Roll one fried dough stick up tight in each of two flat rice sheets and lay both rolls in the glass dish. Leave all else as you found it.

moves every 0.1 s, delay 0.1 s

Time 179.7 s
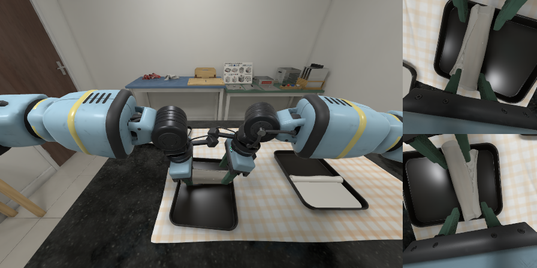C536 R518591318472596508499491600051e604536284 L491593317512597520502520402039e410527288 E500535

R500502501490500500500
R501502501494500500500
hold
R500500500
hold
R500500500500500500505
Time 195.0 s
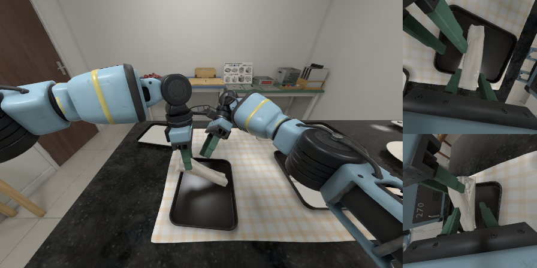C536 R502583330454561435472559575045e558550295 L491580319513598483502483401039e417528290 E500535

R500499500501500500497
hold
R500500500500500500497
hold
R500500500500500500497
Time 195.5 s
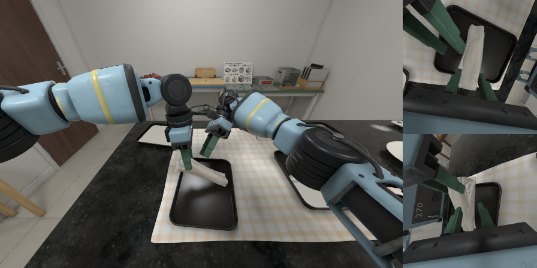C536 R502582330454561436472559576036e559550295 L491580319513598483502483401039e417528290 E500535

R499500500
R497501500500500500503
R494503500
R492505500
R491505500
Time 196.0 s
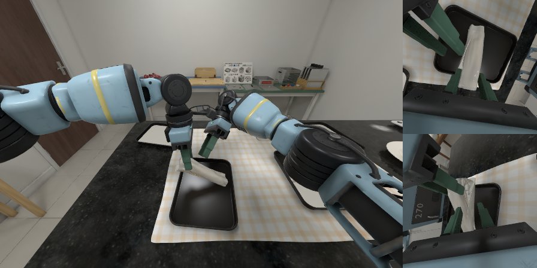C536 R500583330454561435472559576036e557550295 L491580319513598483502483401039e416528290 E500535

R491505499
R491506498
R491508499
R491509499
R491509497
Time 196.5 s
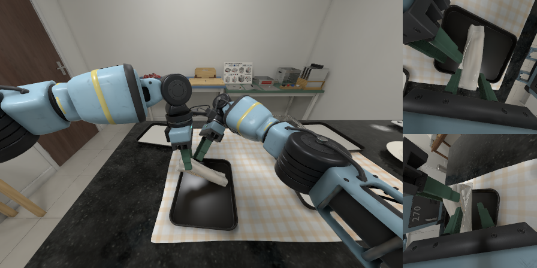C536 R495586330454561435472559576036e552552295 L491580319513598483502483401039e416528290 E500535

R493507495
R494506493
R495505493
R496505493
R497504493
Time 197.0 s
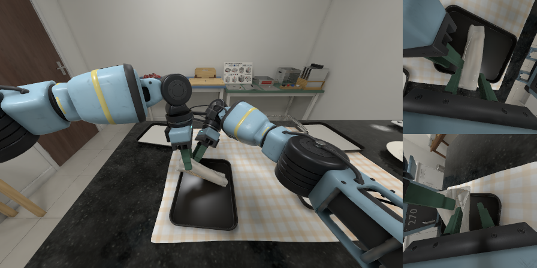C536 R492590327454561435472559576036e554554295 L491580319513598483502483402039e416528290 E500535

R498502495
R499500497
L500500502
hold
R500499500
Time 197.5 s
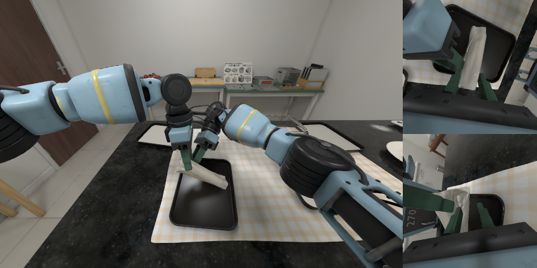C536 R491591325454561436472559576035e557555295 L491580318513598482501482402039e417528290 E500535

R504495506
R508492512
R512491512
R514493509500500500514
R515493505502502501500
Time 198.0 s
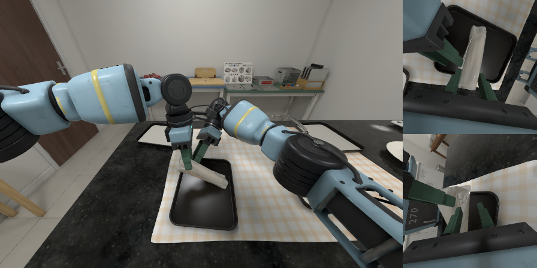C536 R494589329454561435472559576036e552553295 L491580319513598483502483402039e417528290 E500535

R515492499504503502500e546494503
R518492495505504502500
R521492490505505503500
R523492487506506504500
R524491483507507504500
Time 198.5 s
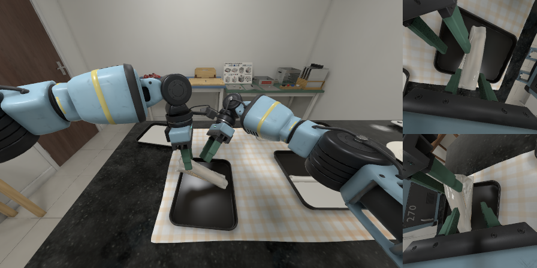C536 R503585328448564443475552581050e573551295 L491580319513598483502483401039e417528290 E500535

R522491481508507504500
R513494485509508503500
R505498490510508502500
R501500492510508500500
R501501492511509499500
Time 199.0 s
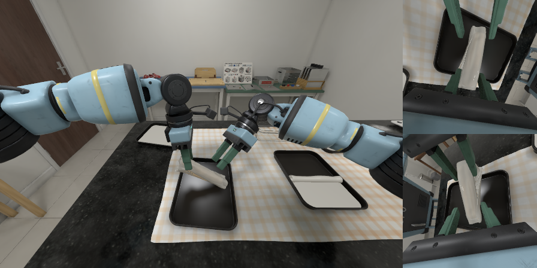C536 R512582320438568462484537592050e600549287 L491580319513598483502483402039e416528290 E500535

R500501493511509498500
R499501494510509498500e517489489
R498501495510509499500
R498501496510508499500
R498501497509507499500
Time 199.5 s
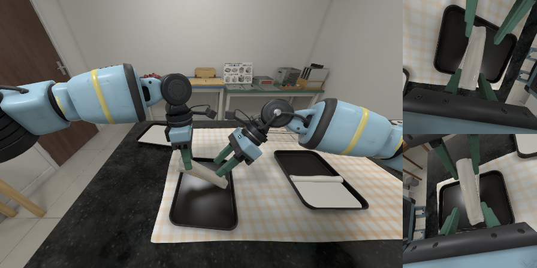C536 R512582316435575487501518598050e611545280 L491580319513598483502483402039e417528290 E500535

R499501498508507499500
R498501499507507498500
R498501500507506498500
R497501501507505499500
R497501501506505499500
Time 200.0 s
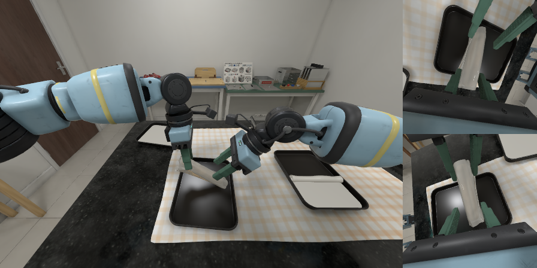C536 R510582315437577507514502599050e614541278 L491579319513598483502483402039e417528290 E500535

R498500501506505499500
R498500501505504499500
R499500500503502500500
R499500500501501500500
hold
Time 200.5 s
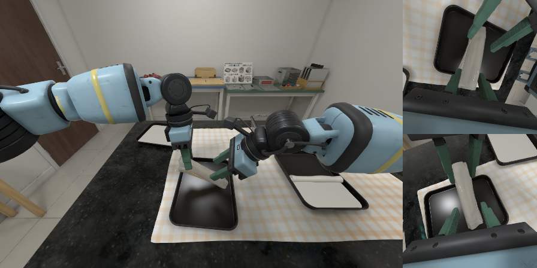C536 R509583316439577519522493597050e614538277 L491579319513598483502483402039e417528290 E500535

R500500500
R500501500500500500503
R499503500e498497501
R496505500500500500497
R494505500
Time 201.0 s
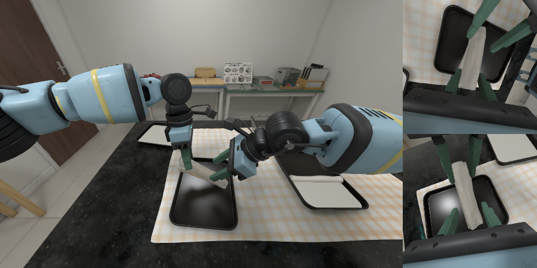C536 R509583316439577520522492597053e614538277 L491579319513598483502483402039e417528290 E500535

R493507500
R493507501
R494507501
R495506501
R496505501500500500503
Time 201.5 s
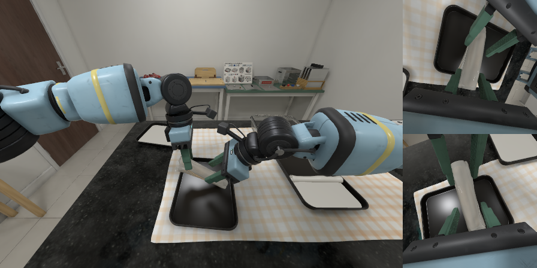C536 R505587316439577520522492597050e611539279 L491580319513598483502483402039e417528290 E500535

hold
hold
hold
R500500500500500500503
R500500500500500500497
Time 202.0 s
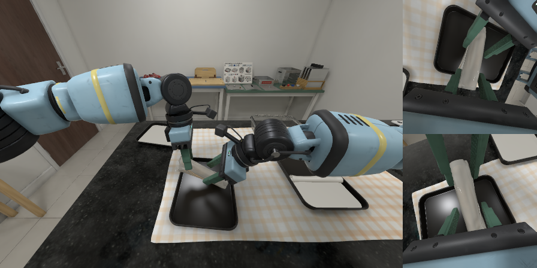C536 R504588316439577520522492597053e610539280 L491580319513598483502483402039e417528290 E500535

hold
hold
R500500500500500500497
hold
R500500500500500500497
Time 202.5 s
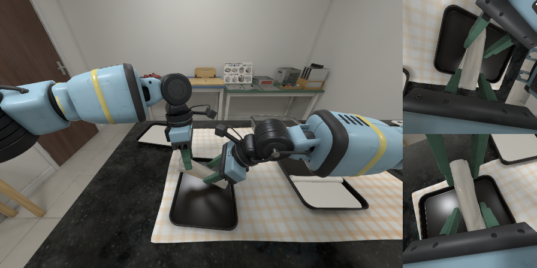C536 R504588316439577520522492597047e610539280 L491580319513598483502483402039e417528290 E500535

hold
R500500500500500500497
hold
R500500500500500500497
hold
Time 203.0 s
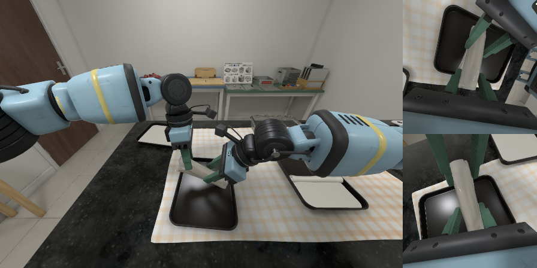C536 R504588316439577520522492597041e610539280 L491580319513598483502483402039e417528290 E500535

R500500500500500500497
hold
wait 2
L500500500500500500514
hold
R500500500500500500497
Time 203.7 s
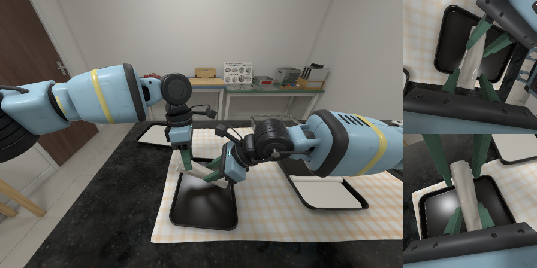C536 R504588316439577520522492597036e610539280 L491580319513598483502483402052e417528290 E500535

hold
R500500500500500500497 L500499500500500499500
L500500500500500500500
R500500500500500500497
hold
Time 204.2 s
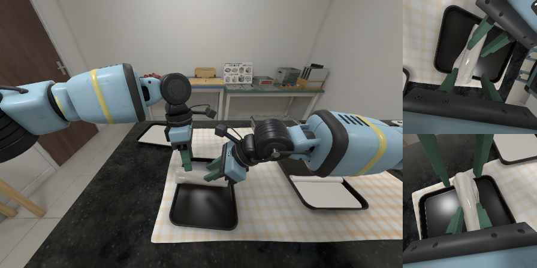C536 R504588316439577520522492597027e610539280 L491580319513598483502483402053e416528290 E500535

R500500500500500500497
hold
R500500500500500500497
hold
R500500500500500500497
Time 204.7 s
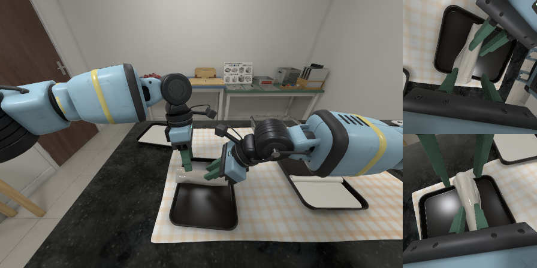C536 R504588316439577520522492597021e610539280 L491580319513598483502483402053e417528290 E500535

R500500500500500500540
R499500499499499500540 L499502500500501499500
R497500498498498499540 L498504500500502497500
R495500497497498498540 L497505501500502495500
R494500497497498498540 L497506501501502494500
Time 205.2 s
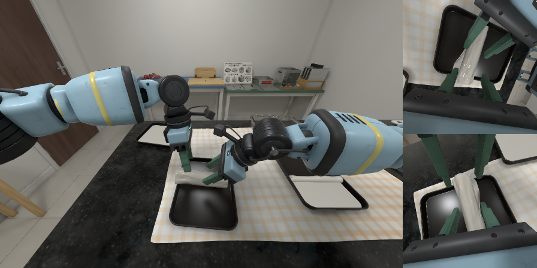C536 R504588316439578517520494598055e610539281 L490581319515597483499483402053e415529290 E500535

R494500497496497498533 L497508501501503493500
R493501496496497498500 L496509501501504493500
R493501496496497498500 L495509501501504492500
R493500496495496498500 L496508501500504492500
R493499496496496498500 L496507501500504493500
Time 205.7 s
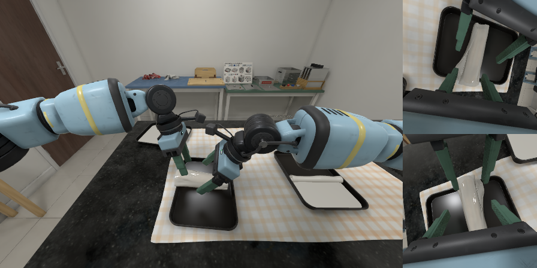C536 R500588314442581508515501599096e605539283 L488585319528595483491485402053e408535289 E500535

R494499496496497498500 L497507501500503494500
R495499496497498499500 L497506501500503494500
R496500497497498499500 L497505502501502495500
L498503501501501497500
hold
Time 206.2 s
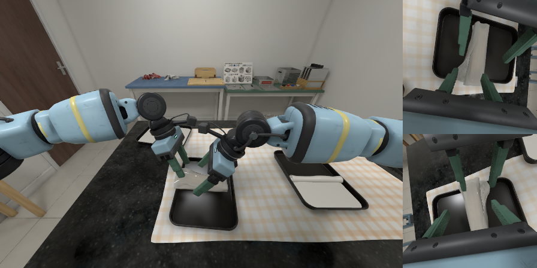C536 R497588312444583500509507599096e601539286 L486588320536591482484487402053e403540287 E500535

hold
R503497500500500500497 L501500502499502501497
R506495500500500500508 L501501503499504501508
R507494500500500500497 L502502504499506502497
R507494500 L503502504499506502500
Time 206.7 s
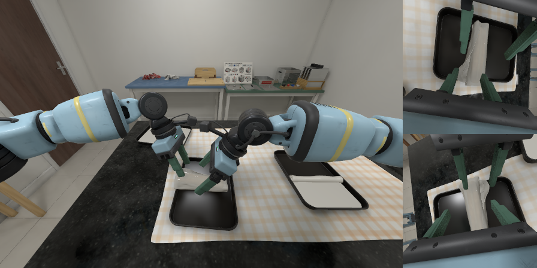C536 R499587312444583499510507599092e602539285 L486589321535591480480486403051e404541288 E500535

R508496500501500499497 L504502505499507502497e514497505
R508499501502500498500 L504502506499508502500
R509500501503501496497 L504502507499509503497
R509500501503501495500 L504503507499509503500
R509500500503501495497 L503503507499509503497
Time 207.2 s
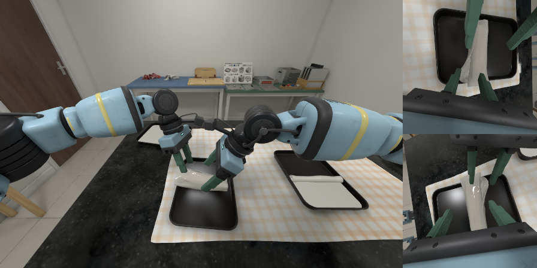C536 R503585312447585503510503599084e604537284 L489589324527592473466483407041e412540291 E500535

R509501499503501495500 L503503507499509503500
R508502499503501496497 L503503507499509503497
R507503499503500496500e503492497 L503503506499508502500
R506503498503500496497 L503502505499507502497
R505502498502501496500 L502502505499506502500
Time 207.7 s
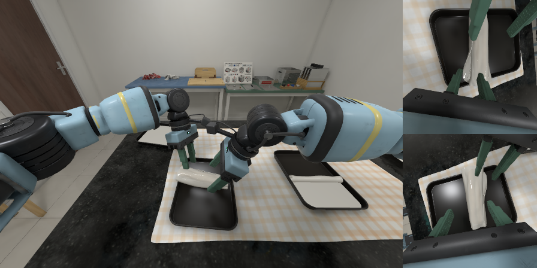C536 R508587311455589508511497599075e605534283 L490591328518593467453479414032e422542294 E500535

R504503498501501497497 L502502504500506502497
R502502498502500498500 L502501504500505501500
R501501499501500499497
hold
R500500500500500500497
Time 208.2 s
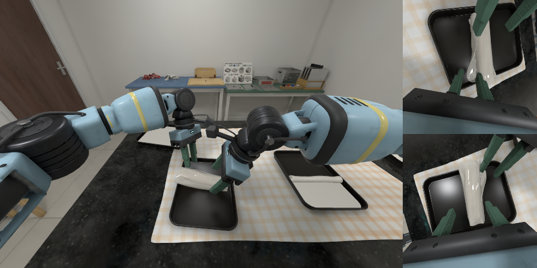C536 R509588311458590511512494599069e605532282 L491592329513593465447477419029e429542295 E500535

hold
R500500500500500500497
hold
R500500500500500500497
hold
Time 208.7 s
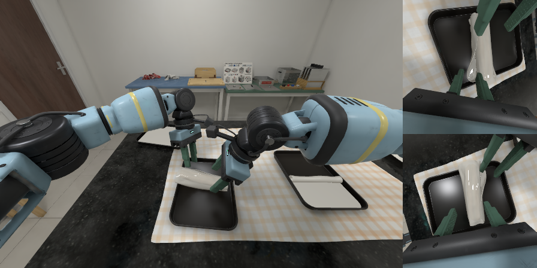C536 R509588311458590511512493599060e605532282 L491592329514593465447477419029e429542295 E500535

R500500500500500500497
hold
R500500500500500500497
hold
R500500500500500500497
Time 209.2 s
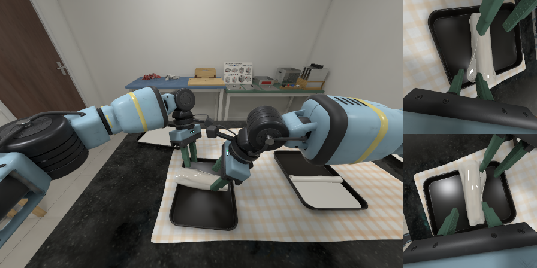C536 R509588311458590511512493599054e605532282 L491592329514593465447477419029e429542295 E500535

hold
R500500500500500500497
hold
R500500500500500500497
hold
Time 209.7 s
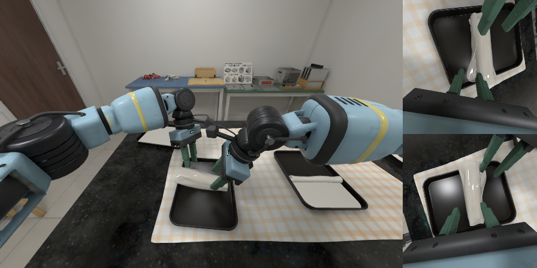C536 R509588311458590511512493599045e605532282 L491592329514593465447477419029e429542295 E500535

R500500500500500500497
hold
R500500500500500500497
hold
R500500500500500500497
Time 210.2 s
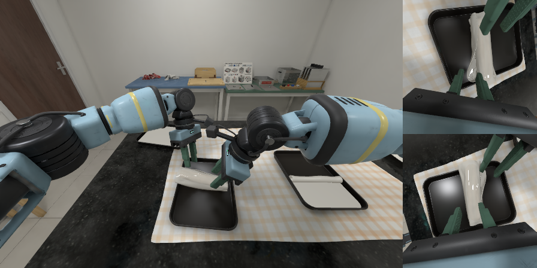C536 R509588311458590511512493599039e605532282 L491592329514593465447477419029e429542295 E500535

hold
R500500500500500500497
hold
R500500500500500500497
hold
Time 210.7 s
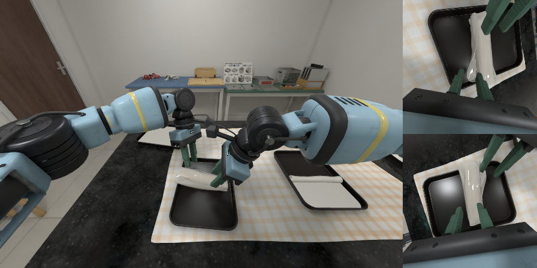C536 R509588311458590511512493599030e605532282 L491592329514593465447477419029e429542295 E500535

R500500500500500500497
hold
R500500500500500500497
hold
R500500500500500500497
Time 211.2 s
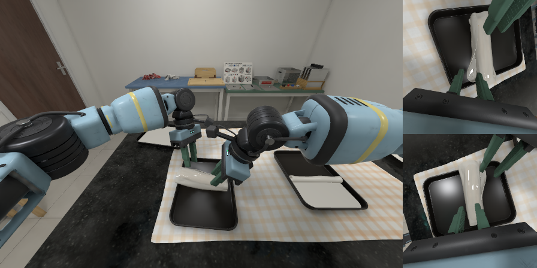C536 R509588311458590511512493599024e605532282 L491592329514593465447477419029e429542295 E500535

hold
R500500500500500500497
hold
R500500500500500500497
hold
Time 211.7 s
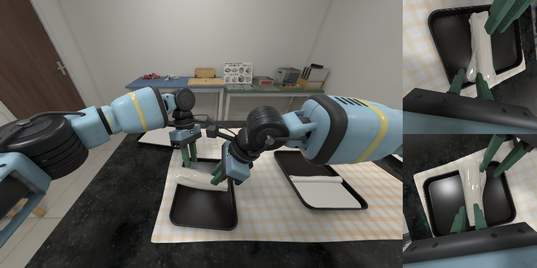C536 R509588311458590511512493599015e605532282 L491592329514593465447477419029e429542295 E500535

R500500500500500500497
hold
R500500500500500500497
hold
R500500500500500500497
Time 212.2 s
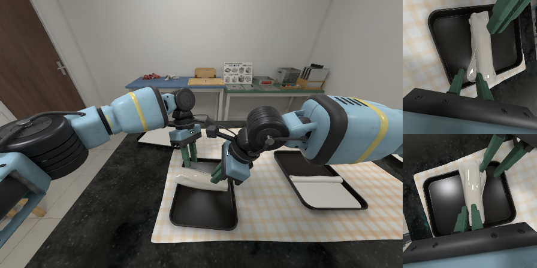C536 R509588311458590511512493599008e605532282 L491592329514593465447477419029e429542295 E500535

hold
hold
R500500501500501499500
R500500503500502499500
R501500504500502500500
R501501504500503500500
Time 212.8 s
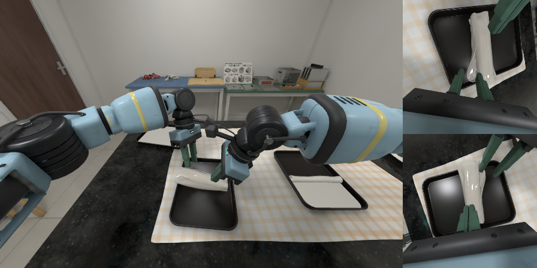C536 R509588311459591512514493599000e605532282 L491592329514593465447477419029e429542295 E500535

R501502503500503500500
R501502503500503500500
R501502502500503500500
R501503502500502500500
R500503501500502500500
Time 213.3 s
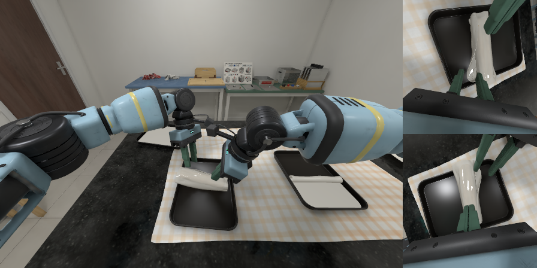C536 R510588313460590514519493598000e605532282 L491592329514593465447477419029e429542295 E500535

R500504501
R500505500
R501505499
R500505499
R500505499
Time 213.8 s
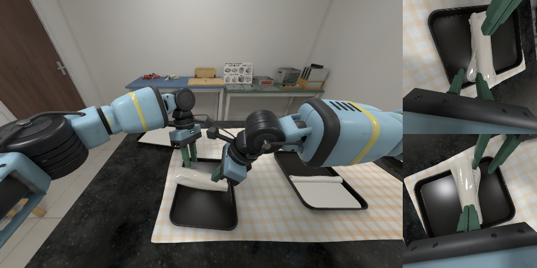C536 R510591313460590514521493598000e605533283 L491592329514593465447477419029e429542295 E500535

R500506499
R500500500
hold
hold
hold
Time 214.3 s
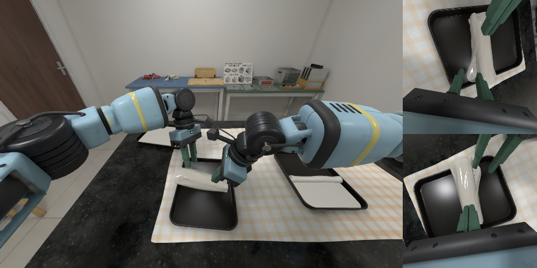C536 R510591313460590515521493598000e605533283 L491592329514593465447477419029e429542295 E500535

hold
hold
L501501502501500500500
L503501503502501500500
L505501503503501501500
L505500503504501501500
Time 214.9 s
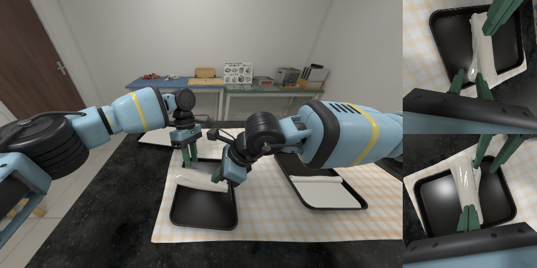C536 R510591313460590515521493598000e605533283 L491592330513593466446478419029e430542295 E500535

L505500502505501501500
L504501502505502501500
L503501502505502501500
L503500501505501501500
L502502500
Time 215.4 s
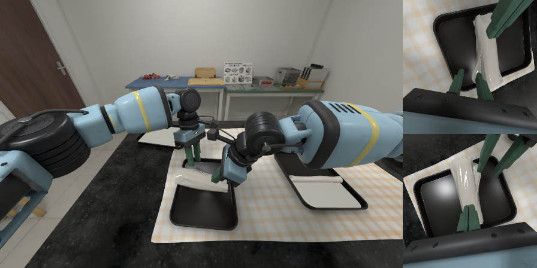C536 R510591313460590515521493598000e605533283 L494592331511596474444484419029e431541295 E500535

L501506499502500500500
L501510499
L501511498
L501511498
L500510498
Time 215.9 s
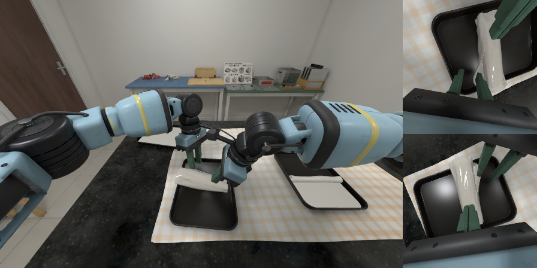C536 R510591313460590515521493598000e605533283 L495596331510597478444487418029e430542295 E500535

L500506498
hold
hold
hold
L500500501504500500500
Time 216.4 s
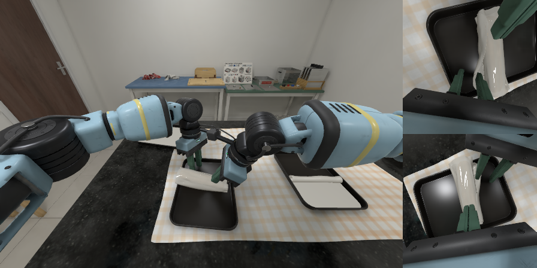C536 R510591313460590515521493598000e605533283 L495599330510597478444487418029e429543295 E500535

R500501501 L500501502509500500500e490492498
L500500502512499500500
R500502500 L500499502514499501500
L500500502513499501500
R499502501 L500500502510499500500
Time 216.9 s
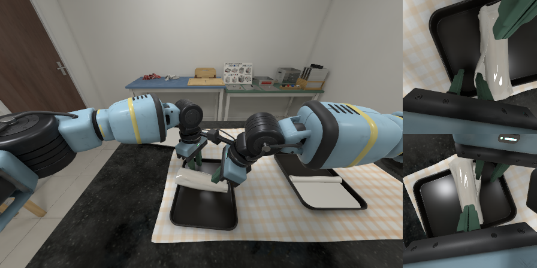C536 R510592313460590515521493598000e605534283 L495599331509600497445502417029e424540294 E500535

R499502501 L500501501506499500500
hold
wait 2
L500500500
L500501500
L500502500
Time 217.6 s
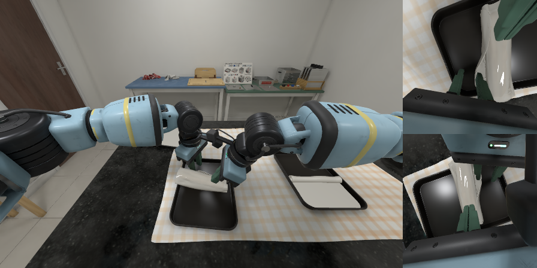C536 R510592313460590515521493598000e605534283 L495599331509599505446509416029e422539293 E500535

L500502500
L500503500
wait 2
L501503502
L501503503
L501502503
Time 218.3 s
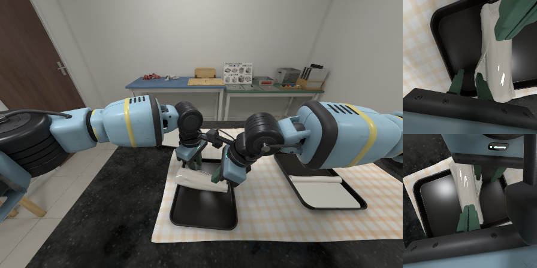C536 R510592313460590515521493598000e605534283 L495600332509599505446509416029e422539294 E500535

L501502503
L501503504
L501503505
L501502506
L502502506
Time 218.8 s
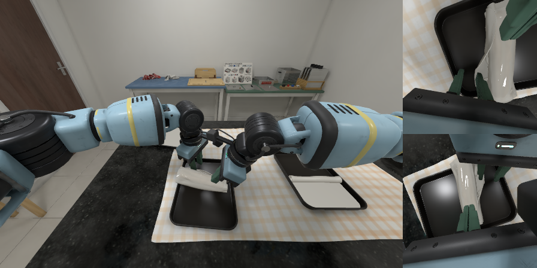C536 R510592313460590515521493598000e605534283 L495600333509599504446509416029e424539294 E500535

L502503505
L501503505
L501502505
L501502505
L500502505
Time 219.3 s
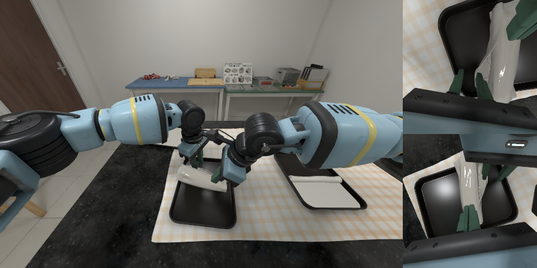C536 R510592313460590515521493598000e605534283 L496600336509600504446508416029e425540294 E500535

L500503504
hold
hold
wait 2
R500502501
hold
